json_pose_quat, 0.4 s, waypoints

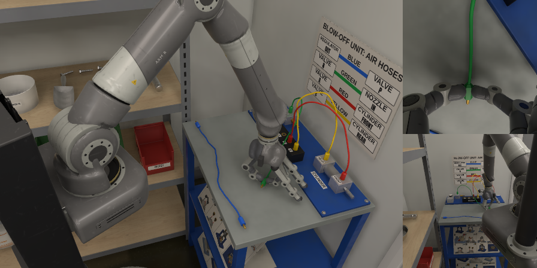R 552 -146 17, 3 -8 -100, 35 -93 9, 7, tips 0 -18 158, 30 118 163, 0 12 160, -30 117 163. Base. Camera -124 -590 870, 51 58 -64, 75 -66 1
{"arm": {"position": [0.552, -0.146, 0.017], "rotation": [0.044, 0.983, 0.179, 0.008], "gripper": 0.007, "thumb": [0.000, -0.018, 0.158], "index": [0.030, 0.118, 0.163], "middle": [0.000, 0.012, 0.160], "ring": [-0.030, 0.117, 0.163]}, "base": [0.000, 0.000, 0.000]}

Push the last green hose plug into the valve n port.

{"arm": {"position": [0.552, -0.145, 0.019], "rotation": [0.044, 0.983, 0.180, 0.007], "gripper": 0.000, "thumb": [0.000, -0.012, 0.155], "middle": [0.000, 0.003, 0.155], "ring": [-0.030, 0.118, 0.163]}}
